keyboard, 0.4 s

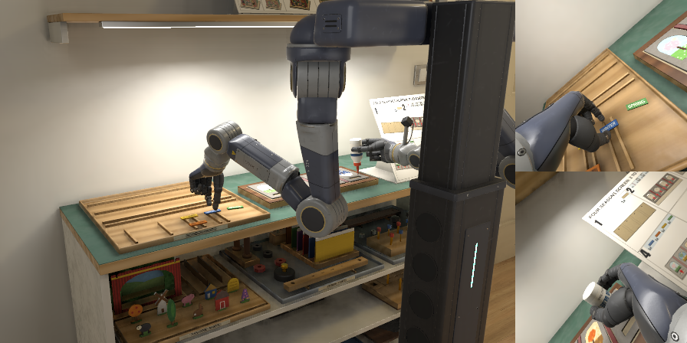R 321 371 1562, -93 14 33, 33 0 94, 32, tips 15 22 124, 23 69 125, 6 70 125, -10 42 57, -22 41 53. L -129 455 1268, 0 100 0, 53 0 -85, 10, tips 15 -29 124, 15 -65 126, 6 -43 75, -10 -40 66, -21 -39 60. Base. Camera 1337, 0 28 96, 100 1 0

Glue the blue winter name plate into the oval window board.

R> d1 f8 w3 x15 L> d1 f11 x1
